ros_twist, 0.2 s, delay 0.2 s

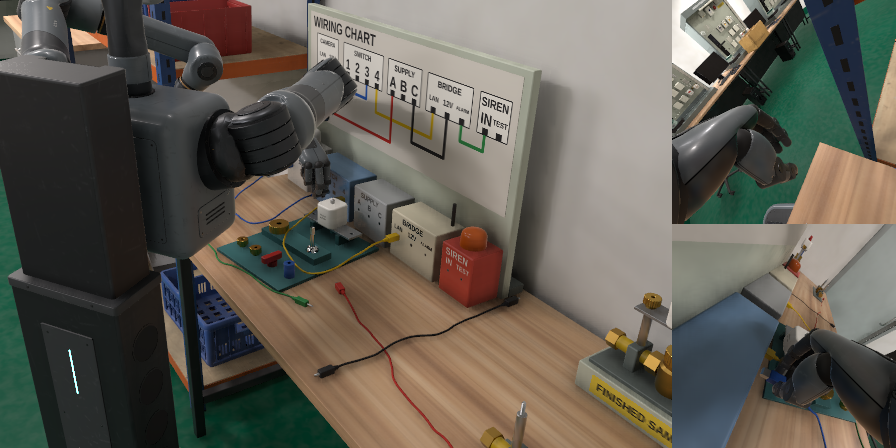R 566 -87 73, -2 -4 -100, -65 -76 5, 9, tips 16 33 124, 25 59 125, 6 59 124, -14 43 56. L 447 246 179, -1 0 -100, 35 -94 0, 26, tips 17 -26 124, 25 -68 125, 6 -68 125, -13 -40 66. Base. Camera -814 -731 747, 82 35 -45, 40 -92 2

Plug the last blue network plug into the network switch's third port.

right_twist: {linear: {x: 0.021, y: -0.008, z: -0.001}, angular: {x: 0.01, y: 0.02, z: -0.05}}
right_gripper: {position: 0.000}
right_thumb: {thumb_x: 0.000, thumb_y: 0.000, thumb_z: 0.000}
right_index: {index_x: 0.000, index_y: 0.000, index_z: 0.000}
right_middle: {middle_x: 0.000, middle_y: 0.000, middle_z: 0.000}
right_ring: {ring_x: 0.000, ring_y: 0.000, ring_z: 0.000}
left_twist: {linear: {x: 0.000, y: 0.000, z: 0.000}, angular: {x: 0.00, y: 0.00, z: 0.00}}
left_gripper: {position: 0.026}
left_thumb: {thumb_x: 0.000, thumb_y: 0.000, thumb_z: 0.000}
left_index: {index_x: 0.000, index_y: 0.000, index_z: 0.000}
left_middle: {middle_x: 0.000, middle_y: 0.000, middle_z: 0.000}
left_ring: {ring_x: 0.000, ring_y: 0.000, ring_z: 0.000}
cmd_vel: {linear: {x: 0.000, y: 0.000}, angular: {z: 0.00}}
